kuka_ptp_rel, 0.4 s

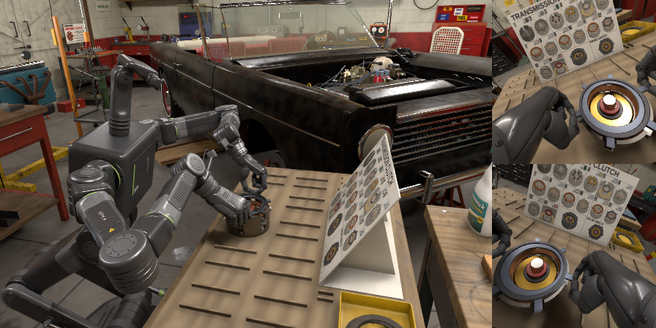R joints 95 52 -71 137 -123 91 -79, 454 -135 77, 8 30 -95, 96 -26 0, 0, tips 16 42 106, 19 53 107, 7 44 68, -10 41 61, -21 40 55. L joints 106 38 -85 123 61 -73 89, 485 23 77, -4 -31 -95, -99 12 0, 0, tips 16 -42 106, 19 -51 107, 7 -43 69, -10 -41 61, -21 -41 55. Torso joints 149. Base. Camera 589 -1014 642, -11 91 -40, 99 11 -3

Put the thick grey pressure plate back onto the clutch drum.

R: PTP_REL {A1 -0.23, A2 0.07, A3 -0.14, A4 0.09, A5 -0.31, A6 -0.12, A7 0.06}
L: PTP_REL {A1 -0.13, A2 -0.03, A3 -0.08, A4 0.01, A5 -0.17, A6 -0.07, A7 0.24}
